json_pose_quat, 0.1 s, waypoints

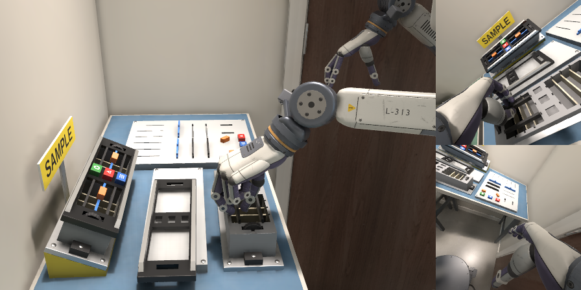R 332 44 138, -20 2 -98, 71 69 -13, 96, tips 15 -12 123, 21 106 124, 4 106 125, -13 107 122, -28 104 102. L 136 565 56, 3 2 -100, -49 -87 -4, 10, tips 15 -35 124, 24 -59 125, 7 -60 125, -10 -42 59, -22 -41 54. Base. Camera -352 943 470, 74 -51 -44, -56 -83 1
{"right": {"position": [0.332, 0.044, 0.138], "rotation": [0.099, -0.393, -0.914, 0.029], "gripper": 0.096, "thumb": [0.015, -0.012, 0.123], "index": [0.021, 0.106, 0.124], "middle": [0.004, 0.106, 0.125], "ring": [-0.013, 0.107, 0.122], "little": [-0.028, 0.104, 0.102]}, "left": {"position": [0.136, 0.565, 0.056], "rotation": [0.015, -0.967, 0.255, -0.013], "gripper": 0.010, "thumb": [0.015, -0.035, 0.124], "index": [0.024, -0.059, 0.125], "middle": [0.007, -0.060, 0.125], "ring": [-0.010, -0.042, 0.059], "little": [-0.022, -0.041, 0.054]}, "base": [0.000, 0.000, 0.000]}

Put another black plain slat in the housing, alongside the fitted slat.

{"right": {"position": [0.333, 0.044, 0.137], "rotation": [0.101, -0.395, -0.913, 0.028]}, "left": {"rotation": [0.013, -0.967, 0.255, -0.018], "little": [-0.022, -0.042, 0.054]}}
